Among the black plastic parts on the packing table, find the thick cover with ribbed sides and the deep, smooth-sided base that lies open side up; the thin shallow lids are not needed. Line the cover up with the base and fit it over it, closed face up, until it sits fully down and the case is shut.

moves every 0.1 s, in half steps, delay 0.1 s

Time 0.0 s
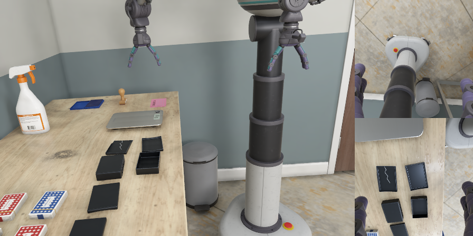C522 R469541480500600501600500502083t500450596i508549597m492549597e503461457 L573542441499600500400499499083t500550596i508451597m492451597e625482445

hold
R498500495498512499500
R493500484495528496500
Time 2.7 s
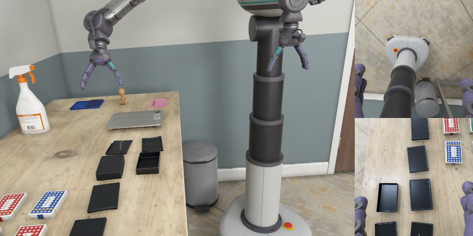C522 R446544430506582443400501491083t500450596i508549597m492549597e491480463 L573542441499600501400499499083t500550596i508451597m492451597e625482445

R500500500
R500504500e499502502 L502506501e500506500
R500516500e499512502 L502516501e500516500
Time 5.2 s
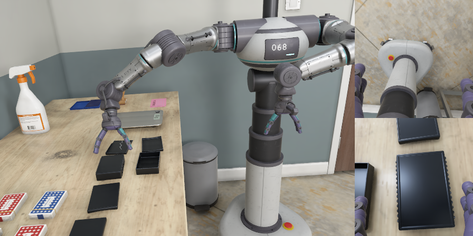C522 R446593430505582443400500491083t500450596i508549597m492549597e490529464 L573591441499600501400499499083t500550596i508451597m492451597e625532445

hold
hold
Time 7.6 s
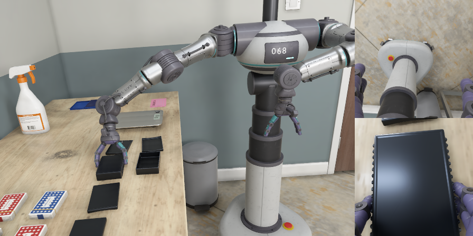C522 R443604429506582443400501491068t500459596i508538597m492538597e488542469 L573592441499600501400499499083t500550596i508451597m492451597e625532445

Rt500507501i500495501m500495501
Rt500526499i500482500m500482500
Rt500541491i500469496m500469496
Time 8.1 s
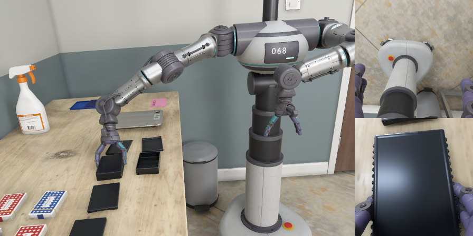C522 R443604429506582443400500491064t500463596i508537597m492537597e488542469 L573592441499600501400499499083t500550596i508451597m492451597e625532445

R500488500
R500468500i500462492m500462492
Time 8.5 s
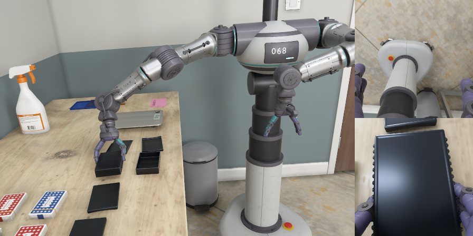C522 R444598429505582443400500491063t500463596i508538597m492538597e489535466 L573592441500600501400500499083t500550596i508451597m492451597e625532445

R561462509495506507500
R585480514493508508500
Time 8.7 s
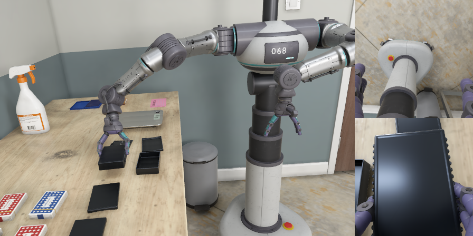C522 R450594430502581441400497493063t500463596i508538597m492538597e493525461 L573592441499600501400500499083t500550596i508451597m492451597e625532445

R597496517493508508500
R598500519493506506500
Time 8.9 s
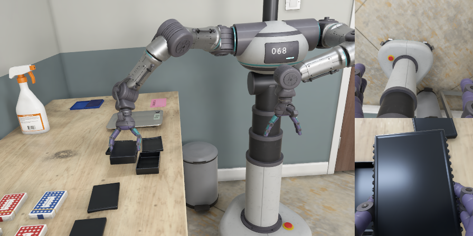C522 R460593431498579439400494496063t500463596i508538597m492538597e498516459 L573592441499600501400499499083t500550596i508451597m492451597e625532445

R581504519495506507500
R553512512
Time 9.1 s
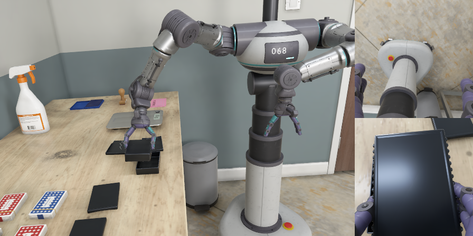C522 R469593433494578437400491499063t500463596i508538597m492538597e502512457 L573592441499600501400499499083t500550596i508451597m492451597e625532445

R528514507499502502500
R509508504
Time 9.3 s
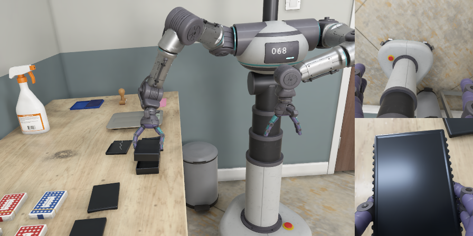C522 R472595433493577437400490500063t500463596i508538597m492538597e503512456 L573592441499600501400499499083t500550596i508451597m492451597e625532445

hold
hold
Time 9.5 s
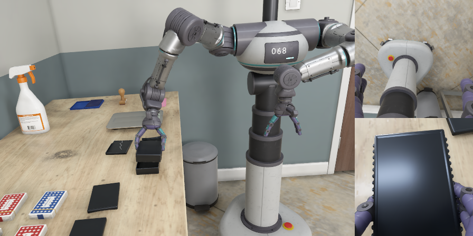C522 R472595434493577437400491500063t500463596i508538597m492538597e503513456 L573592441499600501400499499083t500550596i508451597m492451597e625532445

R500504500
R500510500497502501500
R501512503
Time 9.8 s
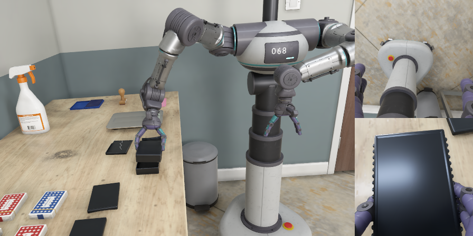C522 R472596433493577437400490500063t500463596i508538597m492538597e503514456 L573592441499600501400499499083t500550596i508451597m492451597e625532445

R499512502
R494508500
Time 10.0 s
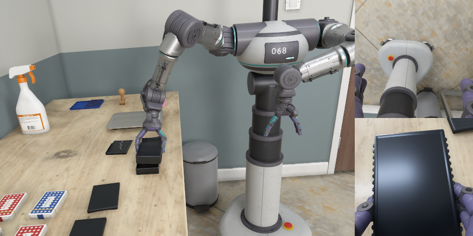C522 R472597434492577436401490501063t500463596i508538597m492538597e502515456 L573592441499600501400499499083t500550596i508451597m492451597e625532445

R490504498501500498500
R491504494501500492500
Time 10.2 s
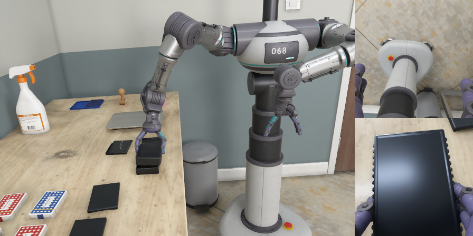C522 R471598434492577436400490501063t500463596i508538597m492538597e501515456 L573592441499600501400499499083t500550596i508451597m492451597e625532445

R493506491502500484500
R497506492508500486500
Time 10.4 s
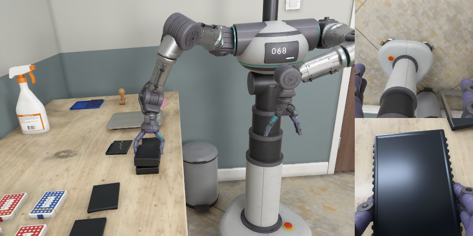C522 R471599433495577437400494501063t500463596i508538597m492538597e500516457 L573592441499600501400499499083t500550596i508451597m492451597e625532445

R499506497512500492500
R501512498510500497500
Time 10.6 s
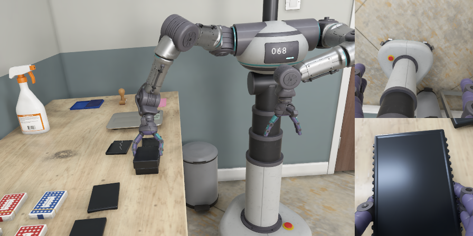C522 R470600432499580439400499500063t500463596i508538597m492538597e500517457 L573592441499600501400499499083t500550596i508451597m492451597e625532445

R499518497506500500500
R500518500
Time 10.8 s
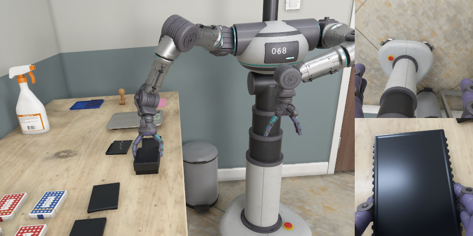C522 R470601432500581442400500500063t500463596i508538597m492538597e500518457 L573592441499600501400499499083t500550596i508451597m492451597e625532445

R500514500
R500508500
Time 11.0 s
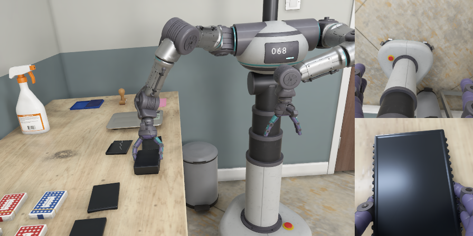C522 R470603432499582443400500501063t500463596i508538597m492538597e500520457 L573592441499600501400499499083t500550596i508451597m492451597e625532445

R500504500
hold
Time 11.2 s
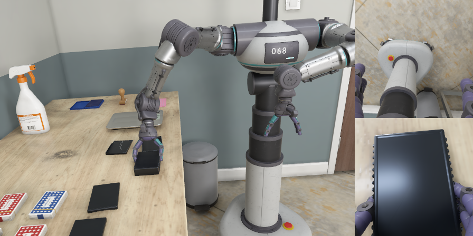C522 R470604432499582443400500501064t500463596i508537597m492537597e499520457 L573592441499600501400499499083t500550596i508451597m492451597e625532445

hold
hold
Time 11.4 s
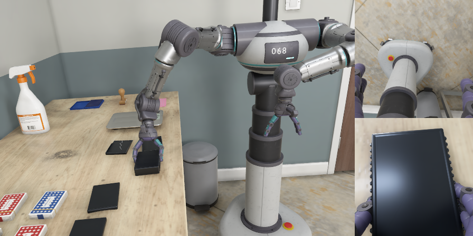C522 R470604432499582443400500501064t500462596i508538597m492538597e499520457 L573592441499600501400499499083t500550596i508451597m492451597e625532445

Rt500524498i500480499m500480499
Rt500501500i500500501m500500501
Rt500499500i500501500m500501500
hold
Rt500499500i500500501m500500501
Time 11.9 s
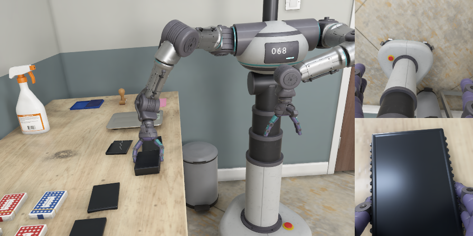C522 R470604432499582443400500501068t500461596i508540597m492540597e499520457 L573592441499600501400499499083t500550596i508451597m492451597e625532445

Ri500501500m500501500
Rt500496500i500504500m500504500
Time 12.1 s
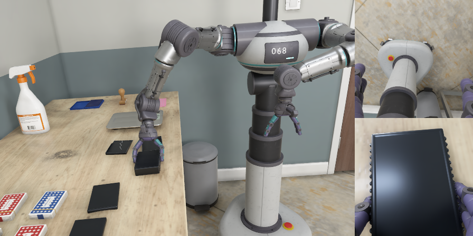C522 R470604432499582443400500501069t500460596i508540597m492540597e499520457 L573592441499600501400499499083t500550596i508451597m492451597e625532445

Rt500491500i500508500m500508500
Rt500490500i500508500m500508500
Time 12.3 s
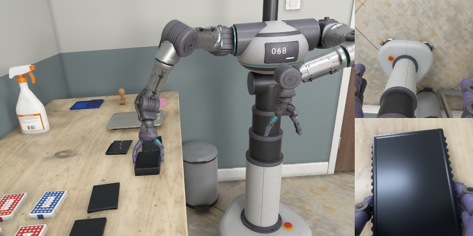C522 R470604432499582443400500501073t500458596i508542597m492542597e499520457 L573592441499600501400499499083t500550596i508451597m492451597e625532445

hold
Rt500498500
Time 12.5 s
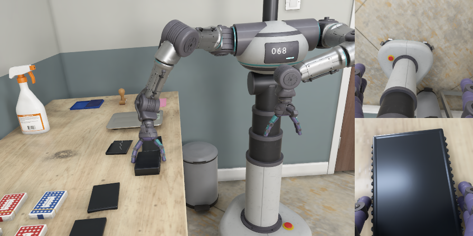C522 R470604432499582443400500501083t500451596i508548597m492548597e499520457 L573592441499600501400499499083t500550596i508451597m492451597e625532445

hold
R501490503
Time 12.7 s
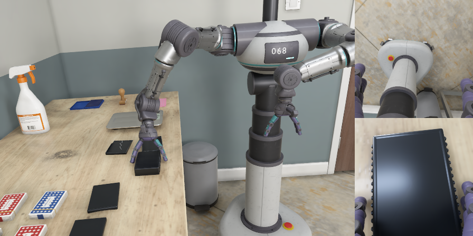C522 R470604432499582443400500501083t500450596i508549597m492549597e499520457 L573592441499600501400499499083t500550596i508451597m492451597e625532445

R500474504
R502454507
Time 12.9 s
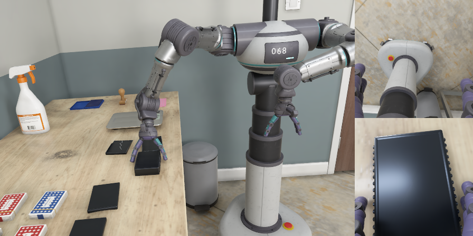C522 R470602432499582443400500500083t500450596i508549597m492549597e500518457 L573592441499600501400499499083t500550596i508451597m492451597e625532445

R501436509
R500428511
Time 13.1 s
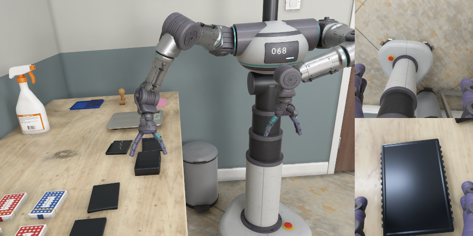C522 R470595433499582443400500501083t500450596i508549597m492549597e501512458 L573592441499600501400499499083t500550596i508451597m492451597e625532445

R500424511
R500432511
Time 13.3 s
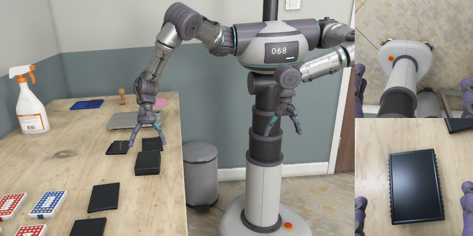C522 R470587434499582443400499500083t500450596i508549597m492549597e503506459 L573592441499600501400499499083t500550596i508451597m492451597e625532445

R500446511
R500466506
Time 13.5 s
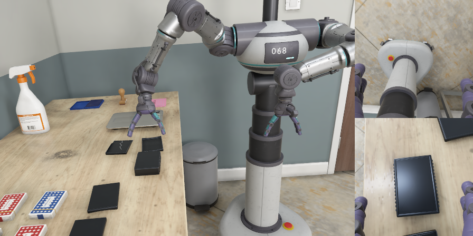C522 R471581435499582443400499500083t500450596i508549597m492549597e505501460 L573592441499600501400499499083t500550596i508451597m492451597e625532445

R499486502
hold
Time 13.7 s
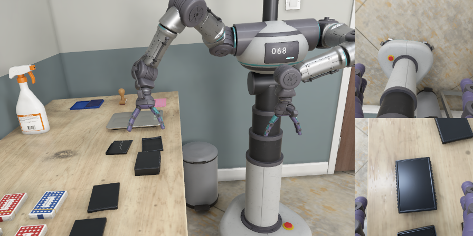C522 R470579436499582443400500501083t500450596i508549597m492549597e506500461 L573592441499600501400499499083t500550596i508451597m492451597e625532445

hold
hold
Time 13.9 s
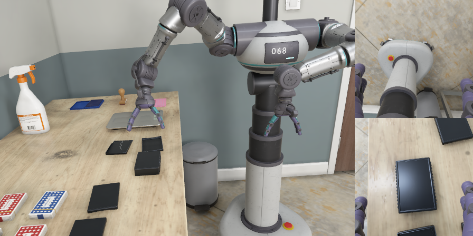C522 R470579436499582443400500501083t500450596i508549597m492549597e506500461 L573592441499600501400499499083t500550596i508451597m492451597e625532445

hold
hold
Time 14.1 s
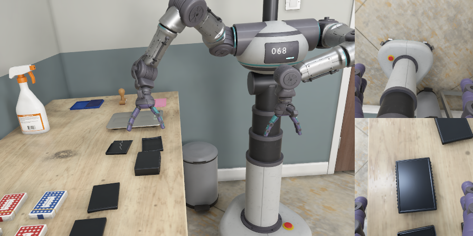C522 R470579436499582443400500501083t500450596i508549597m492549597e506500461 L573592441499600501400499499083t500550596i508451597m492451597e625532445

hold
hold
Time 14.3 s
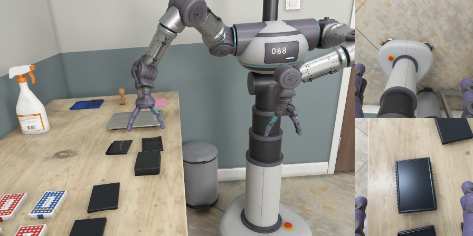C522 R470579436499582443400500501083t500450596i508549597m492549597e506500461 L573592441499600501400499499083t500550596i508451597m492451597e625532445

hold
hold
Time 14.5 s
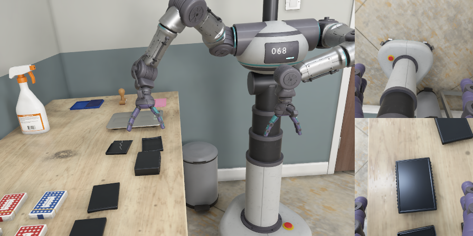C522 R470579436499582443400500501083t500450596i508549597m492549597e506500461 L573592441499600501400499499083t500550596i508451597m492451597e625532445

done
